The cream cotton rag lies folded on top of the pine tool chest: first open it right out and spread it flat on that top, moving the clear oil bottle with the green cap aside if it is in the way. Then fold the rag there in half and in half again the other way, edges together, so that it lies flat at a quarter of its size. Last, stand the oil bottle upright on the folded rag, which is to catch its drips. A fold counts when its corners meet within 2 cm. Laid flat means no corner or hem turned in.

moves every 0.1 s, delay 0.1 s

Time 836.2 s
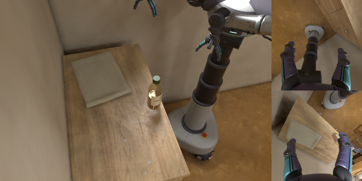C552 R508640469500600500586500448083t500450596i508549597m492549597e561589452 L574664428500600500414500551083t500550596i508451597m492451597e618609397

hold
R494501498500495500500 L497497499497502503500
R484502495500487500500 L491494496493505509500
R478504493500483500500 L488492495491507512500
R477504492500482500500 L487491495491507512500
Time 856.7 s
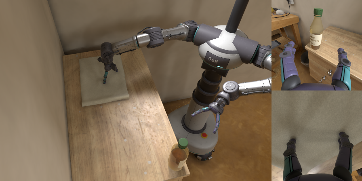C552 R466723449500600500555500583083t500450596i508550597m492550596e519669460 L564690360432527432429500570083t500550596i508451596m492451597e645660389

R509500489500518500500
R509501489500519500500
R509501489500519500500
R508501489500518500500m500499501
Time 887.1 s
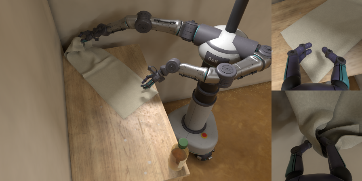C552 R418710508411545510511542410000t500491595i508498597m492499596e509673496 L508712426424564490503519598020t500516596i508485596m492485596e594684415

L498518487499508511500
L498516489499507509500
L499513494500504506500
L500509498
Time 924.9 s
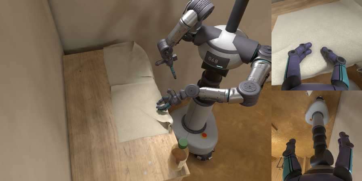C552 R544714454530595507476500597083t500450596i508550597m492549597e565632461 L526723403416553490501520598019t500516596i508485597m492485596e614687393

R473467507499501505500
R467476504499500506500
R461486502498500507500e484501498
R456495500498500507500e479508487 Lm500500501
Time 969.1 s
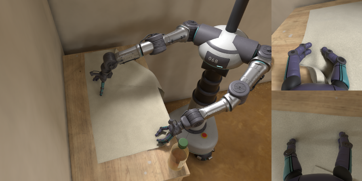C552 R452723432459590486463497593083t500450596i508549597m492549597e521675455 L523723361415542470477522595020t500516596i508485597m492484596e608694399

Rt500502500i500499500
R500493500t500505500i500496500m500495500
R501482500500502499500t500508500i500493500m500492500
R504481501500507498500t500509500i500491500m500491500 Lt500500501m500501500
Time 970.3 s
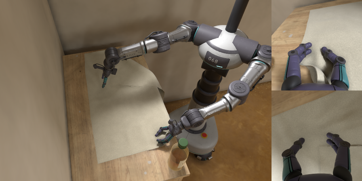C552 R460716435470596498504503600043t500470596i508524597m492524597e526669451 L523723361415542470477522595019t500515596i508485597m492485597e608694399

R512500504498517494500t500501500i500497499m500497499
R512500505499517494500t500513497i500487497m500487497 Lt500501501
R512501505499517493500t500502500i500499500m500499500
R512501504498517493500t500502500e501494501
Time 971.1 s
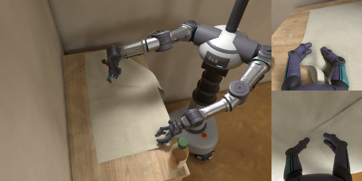C552 R471717439492600503556502583028t500480596i508519597m492519597e528666450 L523723361415542470477523595019t500515596i508485597m492485597e608694399

R511500505498517494500
R508500503499512495500
R503501501
hold
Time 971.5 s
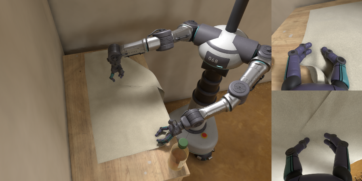C552 R476717441501600502574498567029t500480596i508520597m492519597e529665450 L523723361415542469477523595019t500516596i508485597m492485597e608694399

R500500500 Lt500502501m500501499
hold
R496504501499500500500
R490510502
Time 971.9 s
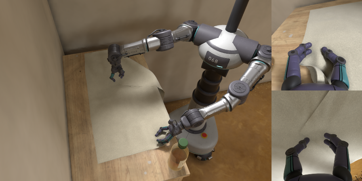C552 R476717441501600502574498567029t500480596i508520597m492519597e529665450 L523723361415542469477523595019t500516596i508485597m492485596e608694399

R491513501
R496512500 Lt500503501
R499508500 Lm500500501
hold
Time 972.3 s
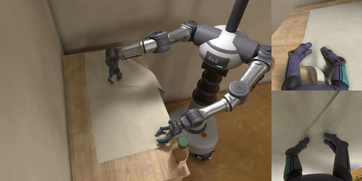C552 R473723441501600501574498567029t500480596i508520597m492519597e526669451 L523723361415542470477522595019t500516596i508485597m492485596e608694399

hold
Ri500499500m500499500
Rt500504500i500496500m500495500
Rt500505500i500495500
Ri500495500m500495500 Lt500503500m500500499
Rt500505500i500495500m500494500
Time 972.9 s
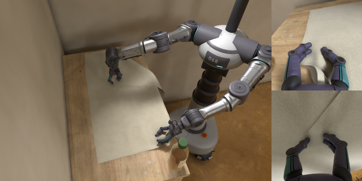C552 R473723441501600501574498567024t500482596i508517597m492517597e526669451 L523723361415542469477522595019t500516596i508485597m492485597e608694399

Rt500505500i500495500m500494500
Rt500505500i500495500m500494500 Lm500499500
Rt500505500i500495500m500494500 Lt500503501
Rt500505500i500495500m500493499
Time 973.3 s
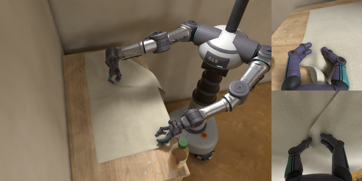C552 R473723441501600501574498567015t500486596i508512597m492512597e526669451 L523723361415542469477523595020t500516596i508485597m492485596e608694400

Rt500505500i500495500m500493499
Rt500506500i500495500m500493499
Rt500506500i500494500m500494500
Rt500506500i500494500m500495500 Lm500500501
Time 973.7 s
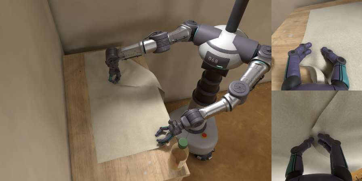C552 R473723441501600501574498567005t500490597i508507597m492506597e526669451 L523723361415542469477522595020t500516596i508485597m492484596e608694399

Rt500506500i500494500m500494500
Rt500507499i500494499m500494499
Rt500507499i500495499
Rt500511495i500492496m500492496 Lt500503501
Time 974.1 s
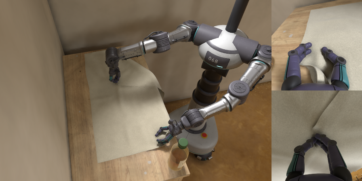C552 R473722441501600501574498567000t500495597i508501598m492501598e526669451 L523723361415542469477522595020t500516596i508485597m492484597e608694399

Rt500521486i500483490m500484490
Rt500527476i500477483m500477483 Lm500501500
hold
Rt500515485i500487489m500486489
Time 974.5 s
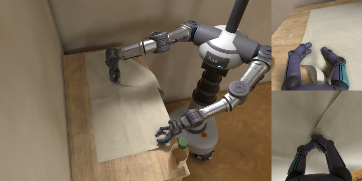C552 R473723441501600501574498567000t500512587i508488590m492488590e526669451 L523723361415542469477523595020t500516596i508485597m492484597e608694399

Rt500506496i500493495m500493495 Lm500501499
Rt500504499m500494496
Rt500481514i500516508m500516508
Ri500515508
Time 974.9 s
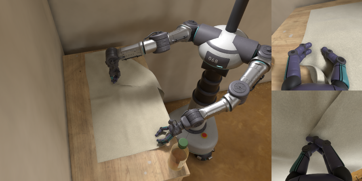C552 R473723441501600501574498567000t500518582i508486589m492486589e526669451 L523723361415542469477523595020t500516596i508485597m492485597e608694399

hold
Ri500509504
Rt500488507m500508503
Ri500507502
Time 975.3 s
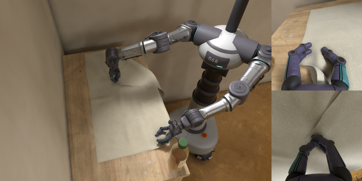C552 R473723441501600501574498567000t500507591i508495594m492495594e526669451 L523723361415542469477523595020t500516596i508485597m492485596e608694399

R503495503
R508487507 Lt500504502
R510483509
R510483509 Lm500500501
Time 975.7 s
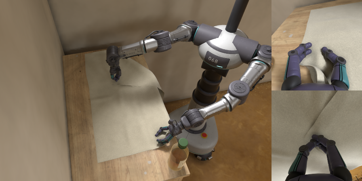C552 R474720443501600501574498567000t500507592i508496594m492496594e528666451 L523723361415542469477522595020t500516596i508485597m492485596e608694399

R507488507t500491504
Lt500504501
hold
Lt500504500m500500499
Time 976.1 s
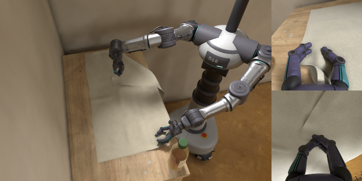C552 R477715446501600501574498567000t500506592i508496594m492497594e531661450 L523723361415542470477522595020t500516597i508485597m492485597e608694399

hold
hold
R499501499t500492504i500506503
R497503497t500489504i500510503m500509503
R496504497t500480505i500519504m500519504
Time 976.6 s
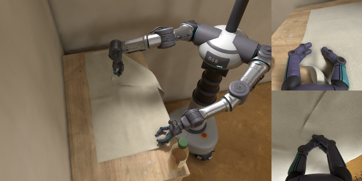C552 R477716445501600501574498567000t500506592i508496594m492496594e531661450 L523723361415542469477522595020t500516596i508485597m492485596e608694399

R496504497t500475504i500526503m500526503
R497504497t500473504i500523503m500524503
R497504497t500480502i500518501m500518501 Lm500500501
R496504497
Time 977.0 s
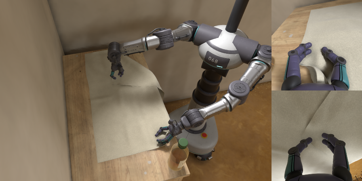C552 R475718444502600501574498567025t500482596i508518597m492518597e529664450 L523723361415542469477522595020t500516596i508485597m492485596e608694399

R496503497
R498502498 Lt500503501
hold
hold
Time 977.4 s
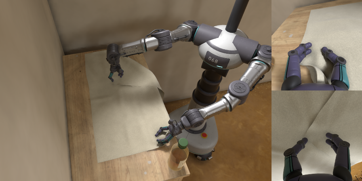C552 R474719443501600501574498567037t500476596i508524597m492524597e527666451 L523723361415542469477523595020t500516596i508485597m492485597e608694399

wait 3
Lm500501499
hold
hold
R501504501
R501508502
R501509501
R500508500
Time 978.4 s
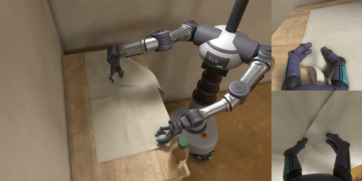C552 R474721444501600501574498567037t500476596i508524597m492524597e528666450 L523723361415542469477522595020t500516596i508485597m492485596e608694399

Lt500503501
R500501500
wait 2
Rt500503500i500496500m500496500
Rt500505500i500495500m500495500
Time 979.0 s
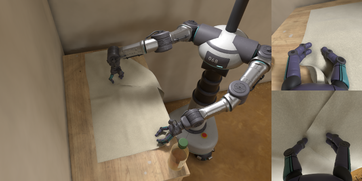C552 R474723444501600501574498567036t500476596i508523597m492523597e527667450 L523723361415542469477522595019t500516596i508485597m492485596e608694399

Ri500494500m500494500 Lm500500501
Rt500505500i500494500m500494500
Rt500505500i500494500m500494500
Rt500505500i500494500m500494500
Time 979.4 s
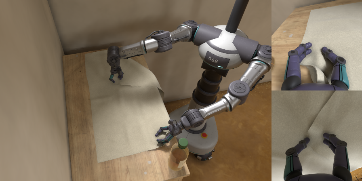C552 R474723444501600501574498567026t500480596i508517597m492517597e527667450 L523723361415542469477522595020t500516596i508485597m492485597e608694399

Rt500505500i500494500m500494500
Rt500505500i500494500m500494500
Rt500505500i500494500m500494500
Rt500505500i500494500m500493500 Lt500502501m500500499
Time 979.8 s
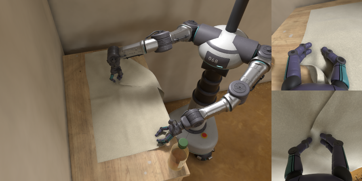C552 R474723444501600501574498567014t500486596i508511597m492511597e527667450 L523723361415542469477523595020t500516596i508485597m492485597e608694399

Rt500506500i500493499m500493499
Rt500506500i500493499m500493499
Rt500506499i500493499m500493499
Rt500506500i500494500m500494500 Lt500503500
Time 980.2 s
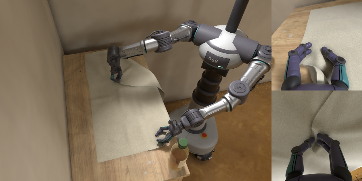C552 R474722444501600501574498567002t500491597i508505597m492504597e527667450 L523723361415542470477522595019t500516596i508485597m492485596e608694399

R500501500t500506500i500494500m500495500
Rt500506499i500494499
Rt500507499
Rt500507499
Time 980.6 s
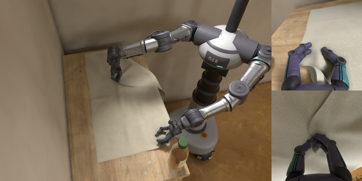C552 R474722444501600501574498567000t500495597i508501598m492500597e527667450 L523723361415542469477522595020t500516596i508485597m492485596e608694399

Rt500508496i500492496m500493497
Rt500519487i500484490m500484490
Rt500526477i500478483m500477483
Rt500525477i500478483m500478483 Lm500501501
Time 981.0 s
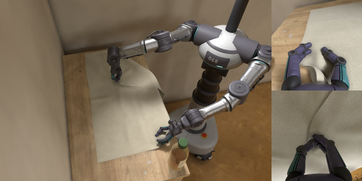C552 R474723444501600501574498567000t500503594i508495595m492494595e527667450 L523723361415542469477523595020t500516596i508485597m492485596e608694400

Rt500516485i500485489m500486489
Rt500507495i500492495m500492494
Rt500504498i500494496m500494496 Lt500502501
Rt500481514i500516508m500517508
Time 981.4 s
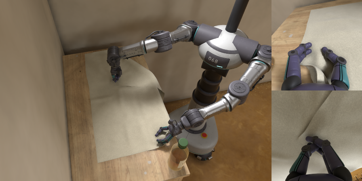C552 R474723444501600501574498567000t500517583i508485589m492485589e527667450 L523723361415542469477523595020t500516596i508485597m492485597e608694399

hold
Rm500514506
Lm500500499
hold
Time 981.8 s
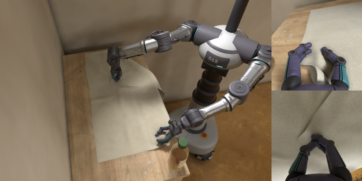C552 R474723444501600501574498567000t500508591i508495594m492495594e527667450 L523723361415542469477523595019t500516596i508485597m492485597e608694399

Ri500507502 Lt500502501
hold
hold
Rt500491504
R502496502 Lt500503501
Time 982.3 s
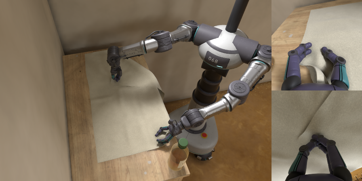C552 R474723444501600501574498567000t500507592i508496594m492496594e527667450 L523723361415542470477522595019t500516596i508485597m492485596e608694399

R505490505
R508487507
R509485508
R506488506
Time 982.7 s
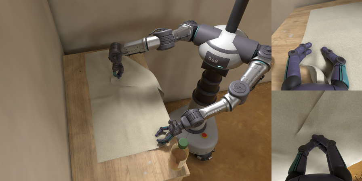C552 R477718446501600501574498567000t500506592i508496594m492496594e530664450 L523723361415542470477522595020t500516596i508485597m492485596e608694399

R503495503
R501499501500500499500i500506503
hold
hold
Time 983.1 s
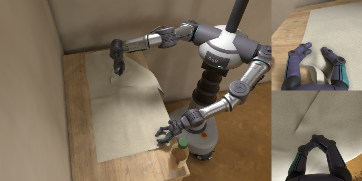C552 R478716447502600501574498567000t500506592i508496594m492496594e532661450 L523723361415542470477522595019t500516596i508485597m492485596e608694399

Lm500500501
hold
R500500500500511500500t500490504i500507503m500508503
R500500500501531501500t500482505i500515504m500516504
R500500500501544501500t500474504i500524503m500521503
R500500499501548500500t500476503i500522503m500523503
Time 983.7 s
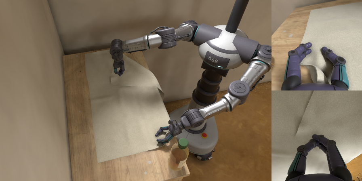C552 R478716447502600501587498549000t500503592i508498595m492498595e532662449 L523723361415542469477522595020t500516596i508485597m492484597e608694399

R499500500501549500500t500478502i500523502
R499500500501549501500m500513500 Lm500501500
R500500500501548501500t500495500 Lm500501499
R500500500501548500500t500497501i500502500
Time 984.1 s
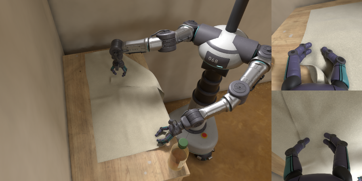C552 R478716447502600501597499477031t500479595i508521597m492520598e532665447 L523723361415542469477522595020t500516596i508485597m492485597e608694399

R500500500501549500500
R500500500501549501500
R500500499501548501500
R500500500501548500500 Lt500503500
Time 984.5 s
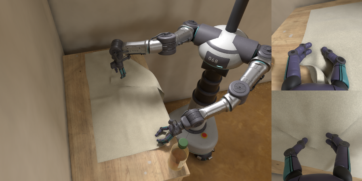C552 R478716447502600501556500417037t500476596i508523597m492524597e533667446 L523723361415542469477522595019t500516596i508485597m492485597e608694399

R499501497500538500500
R497503491499518501500
R496504487498504502500
R496504486
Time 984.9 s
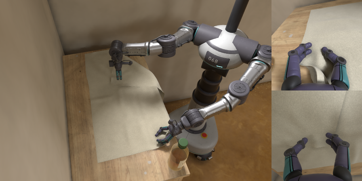C552 R478717445502600500507500400037t500476596i508523597m492524597e532669445 L523723361415542469477523595020t500516596i508485597m492485596e608694399

R497503490499500501500
R499502495499500500500 Lm500499500
hold
Lt500502501
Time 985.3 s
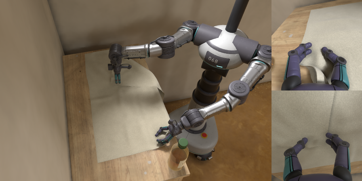C552 R476718441500600498506498400037t500476596i508523597m492524597e532671445 L523723361415542469477523595020t500516596i508485597m492485596e608694399

hold
R500502499500503500500 Lm500500501
R501506497500508501500
R502509497500509501500
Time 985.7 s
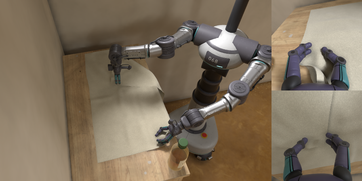C552 R476719441500600498503498400037t500476596i508523597m492524597e531671445 L523723361415542469477523595020t500516596i508485597m492484597e608694399

R502510498
R500508499
R500504500
Lm500501500
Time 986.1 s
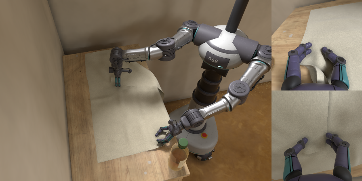C552 R477723440499600498497498400037t500476596i508523597m492524597e532673444 L523723361415542469477523595020t500516596i508485597m492484597e608694399

hold
Lm500501499
Rt500504500i500496500m500496500
Rt500505500i500494500m500495500
Rt500505500m500494500
Rt500505500i500494500m500494500 Lt500503501
Rt500505500i500494500m500494500
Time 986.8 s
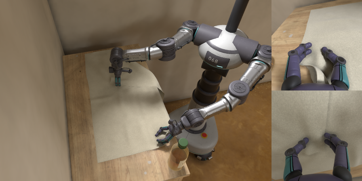C552 R477723440499600498497498400030t500478596i508519597m492520597e532673444 L523723361415542469477523595019t500516596i508485597m492485596e608694399

Rt500505500i500494500m500494500
Rt500506500i500493500m500494500
Ri500493500m500494500
Rt500506499i500493499m500494499
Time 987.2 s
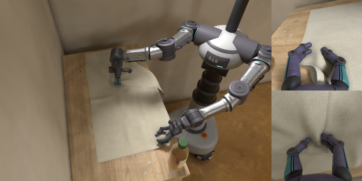C552 R477723440499600499497498400020t500482596i508513597m492513597e532673444 L523723361415542469477523595019t500516596i508485597m492485596e608694399

Rt500506499i500493499m500494499
Rt500506500i500493500m500494500
Ri500494500m500495500 Lm500500501
Rt500505500i500494500m500495500
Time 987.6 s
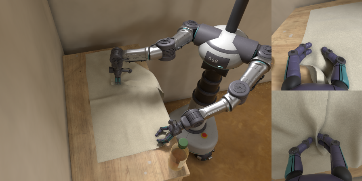C552 R477723440499600498497498400007t500487596i508505597m492506597e532673444 L523723361415542469477523595019t500516596i508485597m492485596e608694399

Rt500506500i500493499m500494500
Rt500502499m500493499
Rt500504499i500495498m500497499
Rt500517492i500486492m500488493
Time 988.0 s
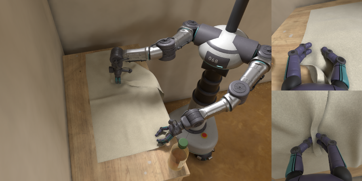C552 R477722440499600498497498400005t500487597i508503599m492503598e532673444 L523723361415542469477523595020t500516596i508485597m492485597e608694399

Rt500527484i500478486m500481487
Rt500530478i500475481m500477483
Lm500500499
Rt500528479 Lt500502501
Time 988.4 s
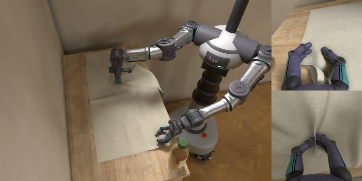C552 R477723440499600498497498400000t500491596i508501598m492501597e532673444 L523723361415542469477522595020t500516596i508485597m492485597e608694399

hold
hold
hold
Ri500475482
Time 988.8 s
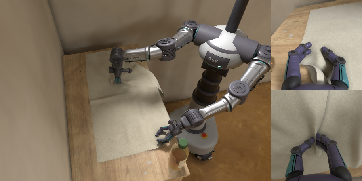C552 R477723440499600498497498400000t500491595i508501597m492501596e532673444 L523723361415542470477522595019t500516596i508485597m492485596e608694399

hold
Rt500527480
Lt500503500
hold
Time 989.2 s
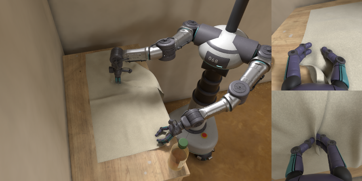C552 R477723440499600498497498400000t500491595i508501597m492500596e532673444 L523723361415542470477522595019t500516596i508485597m492485596e608694399

hold
Lm500500501
hold
R501497502
